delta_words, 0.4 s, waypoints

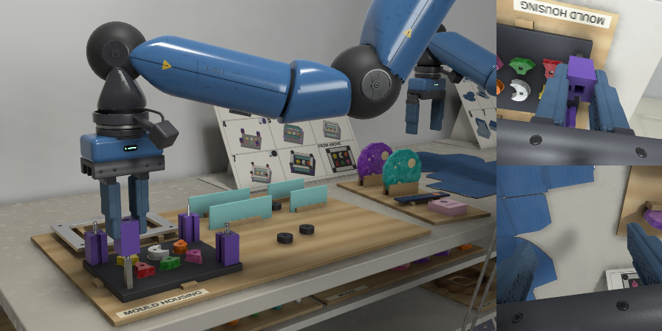R 444 204 1402, 0 100 0, -77 0 -63, 94. L -160 236 707, 0 100 0, -81 0 -58, 25. Base. Camera 345, 0 21 98, 100 -1 0

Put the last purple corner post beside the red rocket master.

R right 0 L down 10 close 25 B500500500
